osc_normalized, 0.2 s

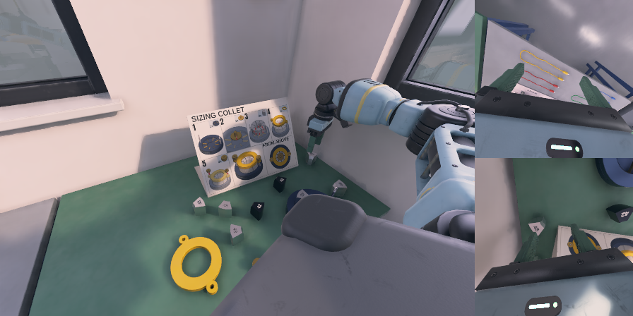R 375 -708 126, 0 1 -100, -5 100 1, 64. L 407 581 307, 0 0 -100, 0 100 0, 110. Base. Head -45 38. Camera 159 -61 539, 56 -56 -62, -71 -71 0

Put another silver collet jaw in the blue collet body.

[0.060, -0.170, -0.076, -0.004, 0.004, 0.314, -0.17, 0.000, 0.000, 0.000, 0.000, 0.000, 0.000, -1.00, 0.000, 0.000, 0.000, 0.000, 0.000]
